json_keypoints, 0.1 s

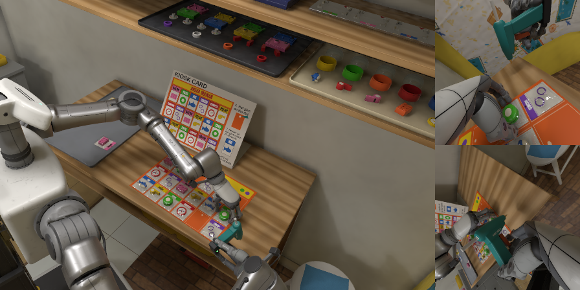R 427 -414 126, -15 99 2, 43 8 -90, 44, tips 14 23 137, 30 103 138, 9 63 128, -14 63 126. L 571 -296 22, 0 0 -100, -23 97 0, 49, tips 13 -17 134, 26 -83 135, 7 -83 136, -11 -47 60. Base. Camera -26 -773 1063, 54 50 -68, 74 -67 9
{"right": {"points": [445.2, -532.8, 123.9, 413.0, -416.9, 154.7, 440.4, -411.6, 97.6], "thumb": [13.8, 23.0, 137.0], "index": [29.9, 102.9, 137.5], "middle": [9.4, 62.8, 127.8], "ring": [-13.5, 63.3, 126.2]}, "left": {"points": [570.7, -295.3, 141.7, 562.7, -262.0, 21.6, 578.9, -329.5, 21.9], "thumb": [13.1, -17.3, 134.2], "index": [25.7, -82.7, 135.4], "middle": [7.4, -83.0, 135.6], "ring": [-10.7, -47.0, 60.2]}, "base": [0.0, 0.0, 0.000]}

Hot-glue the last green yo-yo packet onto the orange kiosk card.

{"right": {"points": [445.0, -532.7, 124.4, 415.9, -416.2, 148.5, 437.1, -412.1, 104.6], "thumb": [21.7, 66.3, 123.5], "index": [30.1, 107.4, 135.8], "middle": [5.9, 47.8, 118.9], "ring": [-11.8, 48.1, 118.6]}, "left": {"points": [569.9, -293.9, 160.5, 561.7, -259.6, 40.4, 578.3, -329.2, 40.7], "thumb": [13.2, -15.7, 134.2], "index": [25.7, -83.9, 135.4], "middle": [7.4, -84.1, 135.5], "ring": [-10.7, -46.3, 60.6]}}
